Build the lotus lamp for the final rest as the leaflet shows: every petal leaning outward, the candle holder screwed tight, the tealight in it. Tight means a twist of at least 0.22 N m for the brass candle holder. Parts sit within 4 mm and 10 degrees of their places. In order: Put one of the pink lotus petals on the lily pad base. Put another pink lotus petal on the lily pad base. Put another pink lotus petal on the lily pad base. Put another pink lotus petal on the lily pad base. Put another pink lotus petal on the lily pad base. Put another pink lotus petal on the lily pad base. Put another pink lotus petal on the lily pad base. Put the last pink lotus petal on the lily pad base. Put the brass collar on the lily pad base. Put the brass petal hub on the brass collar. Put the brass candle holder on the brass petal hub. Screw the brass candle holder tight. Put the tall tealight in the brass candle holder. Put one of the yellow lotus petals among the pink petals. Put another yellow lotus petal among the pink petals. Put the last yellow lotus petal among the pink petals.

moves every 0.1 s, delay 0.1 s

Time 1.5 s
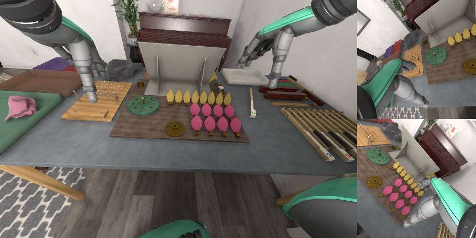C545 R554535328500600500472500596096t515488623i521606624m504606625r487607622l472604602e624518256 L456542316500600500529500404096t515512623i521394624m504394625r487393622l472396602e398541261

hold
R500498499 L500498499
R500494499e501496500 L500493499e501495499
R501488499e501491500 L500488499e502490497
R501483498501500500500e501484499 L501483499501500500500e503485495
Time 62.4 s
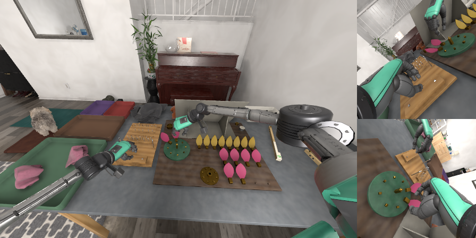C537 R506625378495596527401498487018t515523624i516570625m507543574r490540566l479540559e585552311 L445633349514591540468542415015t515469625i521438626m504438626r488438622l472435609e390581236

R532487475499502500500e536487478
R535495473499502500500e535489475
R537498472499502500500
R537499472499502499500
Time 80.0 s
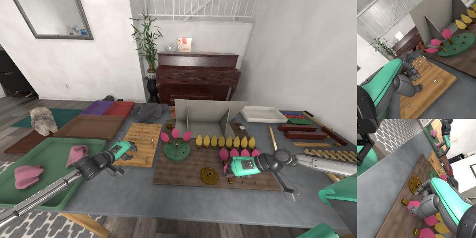C537 R565639321502597526400500506017t515524625i515570625m506543574r490540566l479539559e626542255 L445633349514591540468542415015t515469625i521438626m504438626r488438622l472435609e390581237

R501512499
R500504499
hold
hold
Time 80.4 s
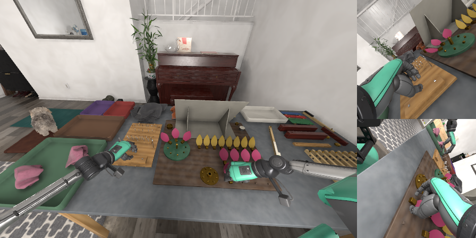C537 R565644320502597526400500506017t515524625i515570625m506543574r490540566l479539559e626543257 L445633349514591540468542415015t515469625i521438626m504438626r488438622l472435609e390581236

hold
hold
R500501500
R500503499
R500503500
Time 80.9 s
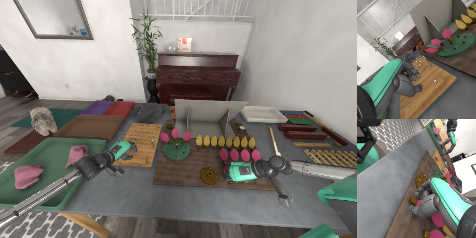C537 R565644320502597526400500506017t515524625i515570625m506543574r490540566l479539559e626543257 L445633349514591540468542415015t515469625i521438626m504438626r488438622l472435609e390581237

R500503500
hold
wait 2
Rt500507500i500495500
hold
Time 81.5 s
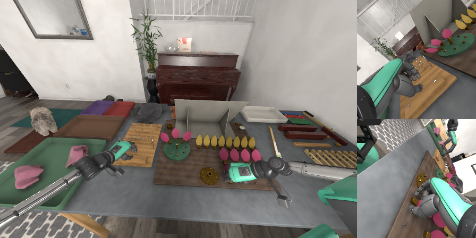C537 R565645320502597526400500506017t515524625i515570625m506543574r490540566l479539559e626543258 L445633349514591540468542415015t515469625i521438626m504438626r488438622l472435609e390581237

Rt500507500i500495500
Rt500505500i500495500
Rt500505500i500495500
Rt500505500i500495500
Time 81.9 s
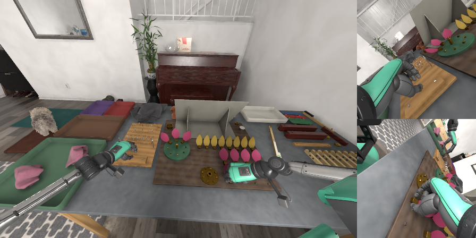C537 R565645320502597526400500506007t515532625i515564625m506543574r490540566l479539559e626543258 L445633349514591540468542415015t515469625i521438626m504438626r488438622l472435609e390581237

Rt500500499i500495500
R499500500t500502499i500499500
Rt501510497i501492497m500500499r500500499l500500499
Rt502518494i503486494m500500497r500500497l500500497
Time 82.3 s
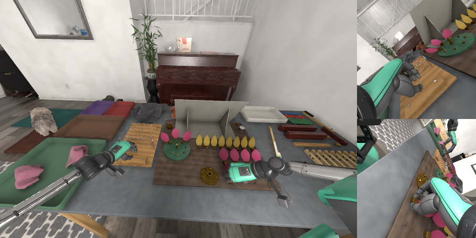C537 R565645320502597526400500506004t515533625i515560626m506543574r490540566l479539559e626543258 L445633349514591540468542415015t515469625i521438626m504438626r488438622l472435609e390581237

Rt502523492i503482493
Rm500500497r500500497l501500497
Rm500500497r500500497l501501498
Rt503521492i503482493m500500497l501501498
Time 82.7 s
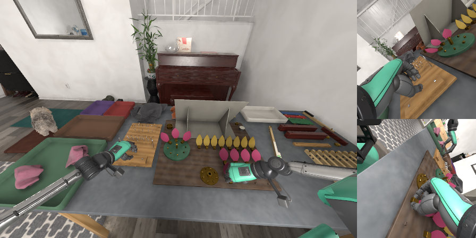C537 R565645320502597526400500506001t515535624i516559625m506543571r490540563l479539556e625543258 L445633349514591540468542415015t515469625i521438626m504438626r488438622l472435609e390581237

Rm500500497r500500497l500500498
hold
Rm500500497r500501497l500500498
R500494500
R501485501m500500497r500501498l500501498
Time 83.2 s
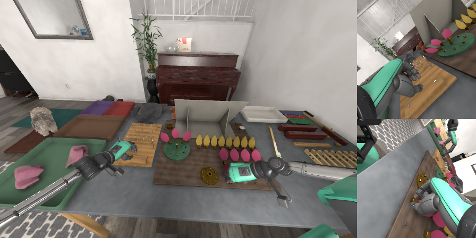C537 R565645320502597526400500506001t515535624i516559625m507544566r490541558l479540553e626543257 L445633349514591540468542415015t515469625i521438626m504438626r488438622l472435609e390581236

R500474501
R498462501e502495477
R493457504500504500500m500501498r500501499l500501499
R487459511500510500500
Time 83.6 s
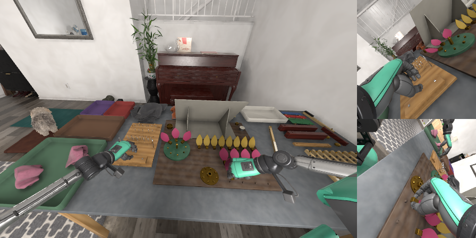C537 R565631321502596526400500507001t515535624i516559625m507544564r490541557l479541551e626540249 L445632348514591540468542415015t515469625i521438626m504438626r488438622l472435609e390581236

R481464516500514501500
R478470519500516501500
R478479521500516500500
R478489523500517500500
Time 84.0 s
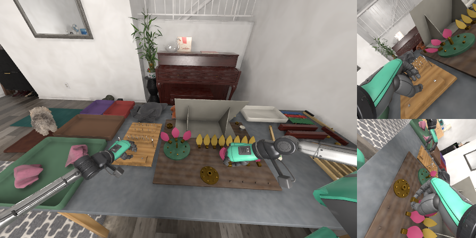C537 R558618327506596526403500525001t515535624i516559625m507545563r490542556l478542551e626538250 L445632349514591540468542415015t515469625i521438626m504438626r488438622l472435609e390581236

R477496522500518500500
R477499520500518501500
R478499519500517501500
R478499519500517500500
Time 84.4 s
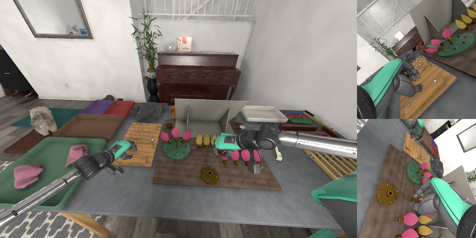C537 R549615336513597523413500549001t515535624i516559625m507545563r490542556l478542551e625541263 L445632348514591540468542415015t515469625i521438626m504438626r488438622l472435609e390581236

R477499520501518500500
R477499522501518500500e483506538
R478500523501518500500e480505538
R478500522501518500500e477505538
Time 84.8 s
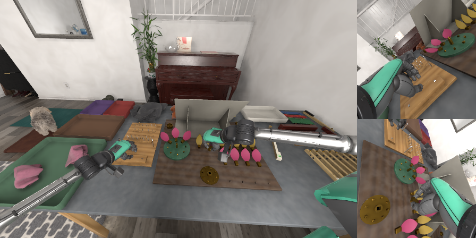C537 R539615345518597519428500569001t515535624i516559625m507545563r490542556l478542551e619545278 L445632349514591540468542415015t515469625i521438626m504438626r488438622l472435609e390581236

R479503520500517500500
R480501521500517500500
R479499520500517500500
R478498520501517499500
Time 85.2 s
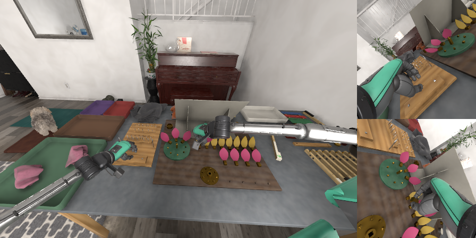C537 R530616354521597514448499586001t515535624i516559625m507545563r490542556l478542551e609548293 L445632349514591540468542415015t515469625i521438626m504438626r488438622l472435609e390581236

R478502520501518499500
R477509521500518500500
R477517521500517500500
R478525520501516500500
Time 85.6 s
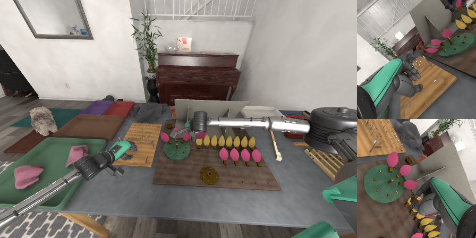C537 R519618365525597507476499597001t515535624i516559625m507545563r490542556l478542551e590553309 L445632349514591540468542415015t515469625i521438626m504438626r488438622l472435609e390581236

R483532515501513500500
R489536508501507500500e474515508
R495532502501503499500
R500522499
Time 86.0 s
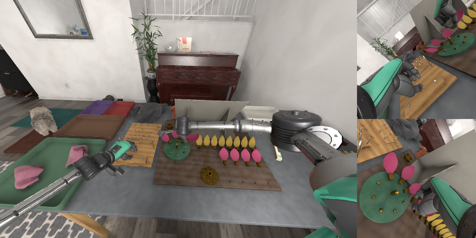C537 R513630370526597503492499600001t515535624i516559625m507545563r490542556l478542551e580558312 L445632349514591540468542415015t515469625i521438626m504438626r488438622l472435609e390581236

R502512499
R501505499
hold
hold
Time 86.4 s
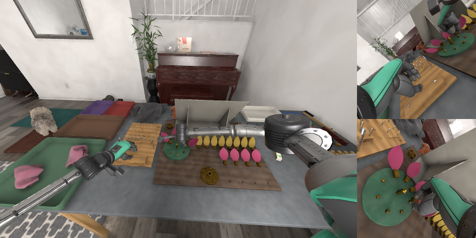C537 R513637370527596504492498600001t515535624i516559625m507545563r490542556l478542551e577561313 L445632349514591540468542415015t515469625i521438626m504438626r488438622l472435609e390581236

hold
R501501500501501499500
R502503499502502498500
R502504499502502498500t503520493r499501499
R501503499502502498500
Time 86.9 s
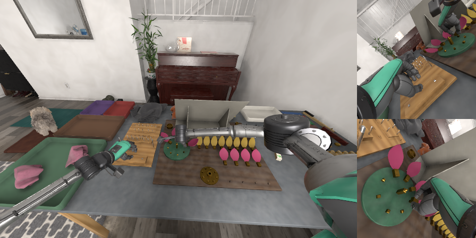C537 R513638369528596505494497600001t515535624i516559625m507545563r490542556l478542551e577562313 L445632349514591540468542415015t515469625i521438626m504438626r488438622l472435609e390581236

hold
hold
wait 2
R501500500
hold
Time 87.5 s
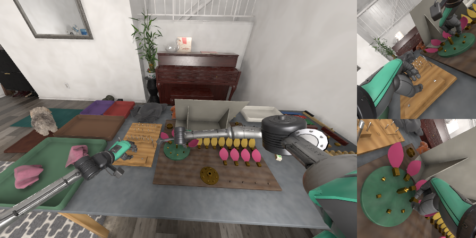C537 R514638369530595506495496600001t515535624i516559625m507545563r489543556l478542550e576562313 L445632349514591540468542415015t515469625i521438626m504438626r488438622l472435609e390581236

R501500500
hold
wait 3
R500501501
R501502501
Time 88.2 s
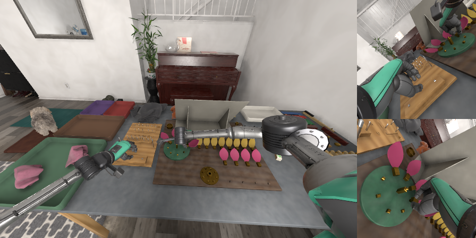C537 R514639369530595506495496600001t515535624i516559625m507545563r489543556l478542550e576562313 L445632349514591540468542415015t515469625i521438626m504438626r488438622l472435609e390581236

R501502500
R500502499
R500502500
hold
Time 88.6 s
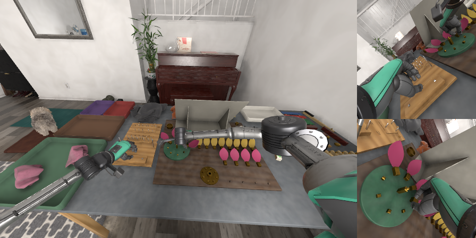C537 R514640370530595506495496600001t515535624i516559625m507545563r489543556l478542550e576563313 L445632349514591540468542415015t515469625i521438626m504438626r488438622l472435609e390581237

hold
hold
R501501500
R501502500
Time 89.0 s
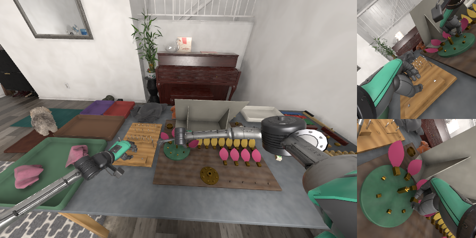C537 R514640370530595506495496600001t515535624i516559625m507545563r489543556l478542550e576563313 L445632349514591540468542415015t515469625i521438626m504438626r488438622l472435609e390581236

R501503500
R501503500
R501504500
R500504500
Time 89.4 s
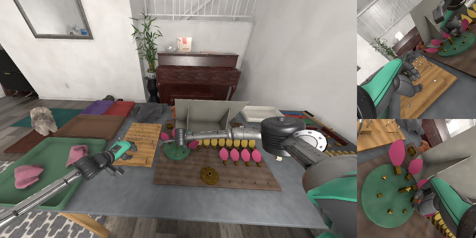C537 R514641370530595506495495600001t515535624i516559625m507545563r489543556l478542550e576563312 L445632349514591540468542415015t515469625i521438626m504438626r488438622l472435609e390581236

hold
R501503500
R501502500
R501500500
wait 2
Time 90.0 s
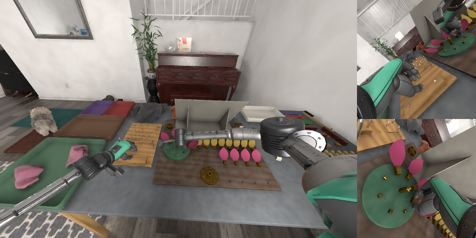C537 R514641370530595506495495600001t515535624i516559625m507545563r489543556l478542550e576564313 L445632349514591540468542415015t515469625i521438626m504438626r488438622l472435609e390581236

Rt502515495i502486495
Rt501505499i501495499
Rt500499500i500501500
Rt500499500i500501500
Rt500498500i500501500
Rt500498500i500502500
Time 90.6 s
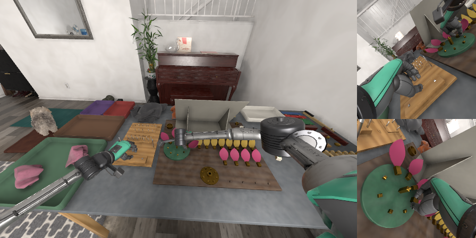C537 R514641370530595506495496600004t515534625i516561626m507545563r489543556l478542550e576564312 L445632349514591540468542415015t515469625i521438626m504438626r488438622l472435609e390581237

Rt500493500i499506500m500500502r500499501l500499501
Rt500488500i499509500r500499502l501497503
Rt500488500i500506500m500499507r500498506l500499504
Rt500490500m500499504r500499504l500499503
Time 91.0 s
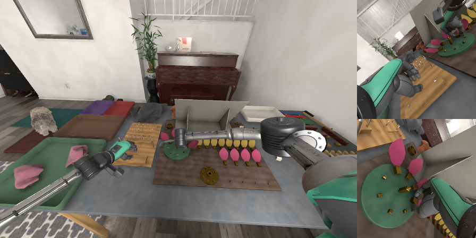C537 R514641370530595506495496600015t515527624i515569626m507545565r490542557l478540552e576564312 L445632349514591540468542415015t515469625i521438626m504438626r488438622l472435609e390581236

Rt500493500m500500506l501500505
Rm500500506r500500502
R500498500t501498500m500500502l501500504
R501490500m499500502r500500502l500500502
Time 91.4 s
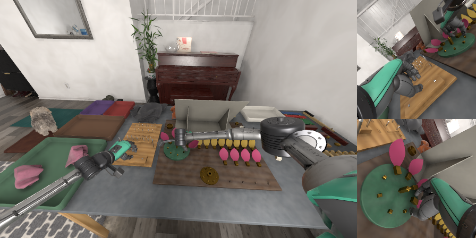C537 R514641370530595506495496600022t514520624i515570626m507544573r490541562l479539558e576564312 L445632349514591540468542415015t515469625i521438626m504438626r488438622l472435609e390581236

R501479500t501502500m499500502r500500502
R504469498500497500500t500504500m500500502r500500502e512484500
R509464496500494500500t500504500r500500502e521479497
R515464492500489500500
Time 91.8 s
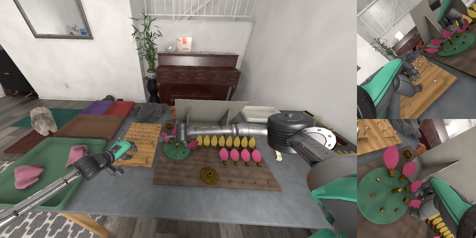C537 R516629369529595507491495599019t515522624i516570626m506544574r490541565l478539559e582558312 L445632349514591540468542415015t515469625i521438626m504438626r488438622l472435609e390581236

R519468490499485500500r500500501
R522477489499483500500
R522486489499483500500
R522494489498483500500
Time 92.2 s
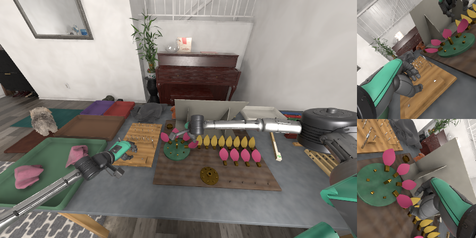C537 R524619365527595513470496595018t515523624i516570626m507544574r490541566l479539559e593552306 L445633349514591540468542415015t515469625i521438626m504438626r488438622l472435609e390581237

R521498489498483500500
R521499489499483501500
R522498490499483501500
R522498490499483500500
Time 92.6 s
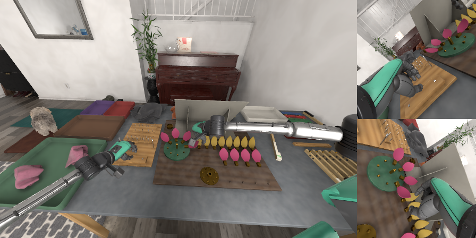C537 R533618361523596518447497585018t515523624i516570626m507544574r490541566l479539559e607549296 L445633349514591540468542415015t515469625i521438626m504438626r488438622l472435609e390581236

R521498489499483500500
R522499489499483500500
R523499489499483500500
R523500489499483500500
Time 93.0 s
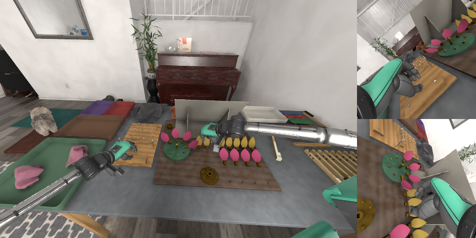C537 R542618356518596522427498568018t515523624i516570626m507544574r490541566l479539559e616546284 L445633349514591540468542415015t515469625i521438626m504438626r488438622l472435609e390581236

R523500489499482500500
R523501490499482500500
R522502490499483500500
R522502490499483500500
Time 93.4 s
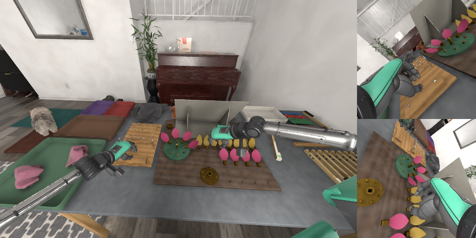C537 R552618351512596525412499547018t515523624i516570626m507544574r490541566l479539559e622544273 L445632349514591540468542415015t515469625i521438626m504438626r488438622l472435609e390581237

R522503489499483500500
R521511488499482500500
R521521488499482499500
R521528490499483499500
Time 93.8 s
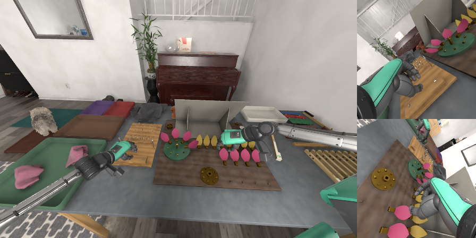C537 R562623346505596527402499520018t515523624i516570626m507544574r490541566l479539559e624543266 L445632349514591540468542415015t515469625i521438626m504438626r488438622l472435609e390581237

R518533492499486500500
R511537496499491500500
R503538499
R499530500
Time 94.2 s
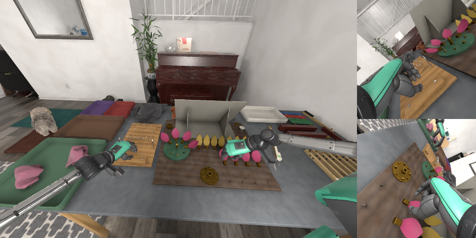C537 R567638344501597525400500506018t515523624i516570626m507544574r490541566l479539559e622545271 L445632349514591540468542415015t515469625i521438626m504438626r488438622l472435609e390581237

R500519500
R500509499
hold
hold
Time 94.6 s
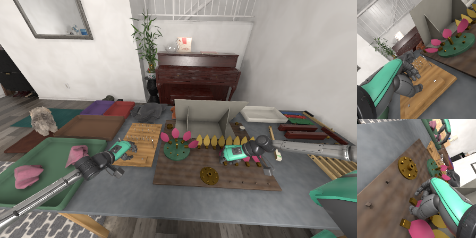C537 R567644344501597526400500506018t515523624i516570626m507544574r490541566l479539559e621547274 L445633349514591540468542415015t515469625i521438626m504438626r488438622l472435609e390581237

hold
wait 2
R500501501
R500503501
R500504501
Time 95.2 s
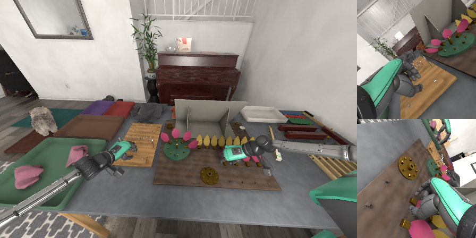C537 R567644344501597526400500506018t515523624i516570626m507544574r490541566l479539559e621547274 L445632349514591540468542415015t515469625i521438626m504438626r488438622l472435609e390581237

R500503502
R500502501
hold
hold
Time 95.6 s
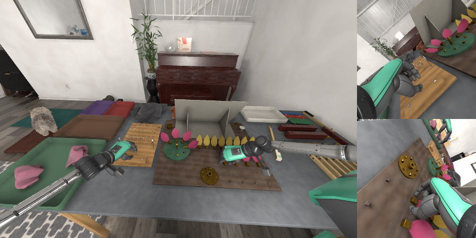C537 R567645344501597526400500506018t515523624i516570626m507544574r490541566l479539559e620547275 L445633349514591540468542415015t515469625i521438626m504438626r488438622l472435609e390581237

hold
Rt500504500i500495500
hold
Rt500504500i500494500
Rt500503500i500494500
Rt500503500i500494500
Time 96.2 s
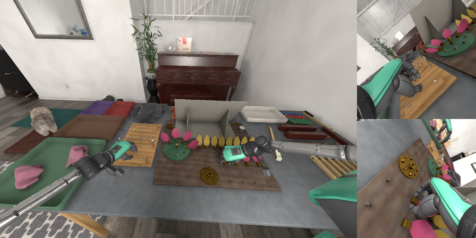C537 R567645344501597526400500506012t515527624i516565626m507544574r490541566l479539559e620547275 L445633349514591540468542415015t515469625i521438626m504438626r488438622l472435609e390581237

Rt499503500i500494500
Rt499504500i500494500
Rt500504500i500499499
Rt500504500
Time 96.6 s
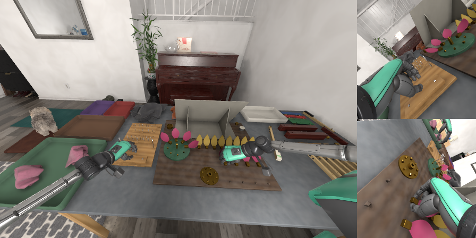C537 R567645344501597526400500506006t515531624i515559626m507544574r490541566l479539559e620547275 L445633349514591540468542415015t515469625i521438626m504438626r488438622l472435609e390581237

Rt500502499i501493498
Rt501509497i503485496m500500498r500500498l500500499
Rt502516494i504478492m500500497r500500497l501500497
Rt502518494i504477491m500500497
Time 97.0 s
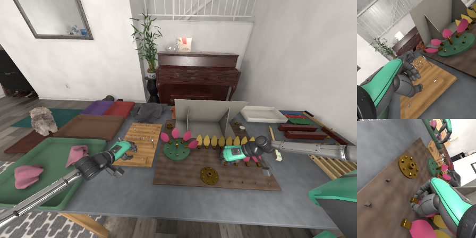C537 R567645344501597526400500506003t515532624i516558626m507544574r490541565l478539559e620547275 L445633349514591540468542415015t515469625i521438626m504438626r488438622l472435609e390581236

Rm500500497r500500497l501501497
Rt502518494m500500497r500500497
Ri504479491m500500497l500500498
Rm500500497r500501497l500500498
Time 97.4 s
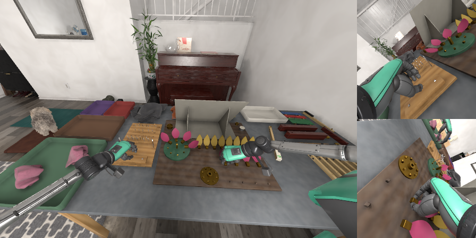C537 R567645344501597526400500506002t515533624i516557626m507544569r490541561l479540555e620547275 L445633349514591540468542415015t515469625i521438626m504438626r488438622l472435609e390581237

R501495500
R501485500m500500497r500501497l500501498
R500473500
R498464500m500500497r500501498l500501498
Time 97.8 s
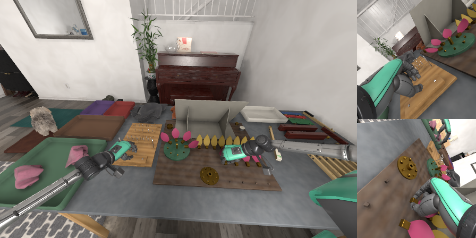C537 R567643344501597526400500506002t515533624i516557626m507544566r490541558l479541553e621546274 L445633349514591540468542415015t515469625i521438626m504438626r488438622l472435609e390581236

R494461502500504500500
R489464504500511500500
R486468505500516500500t502519493m500501499r500501499e504499488 Le500500500
R485471505500517500500
